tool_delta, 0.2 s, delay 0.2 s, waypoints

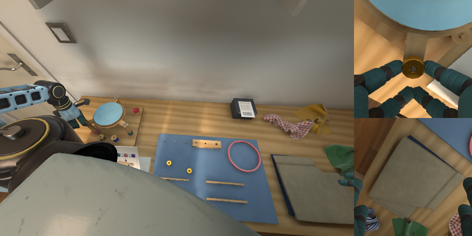R 542 434 6, 0 100 0, -52 0 85, 112, tips 19 -66 131, 19 66 131, -19 66 131, -19 -66 131. L -479 578 337, -7 100 -5, 59 0 -81, 20, tips 18 18 130, 19 -18 130, -19 -5 131, -19 6 131. Base. Head 29 57. Camera 717, 0 84 54, 100 0 0

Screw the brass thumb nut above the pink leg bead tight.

R499500500500500500500i500500500r500500500 L502493499504500549485t500489496i500518493m500519489r500481490 E500499
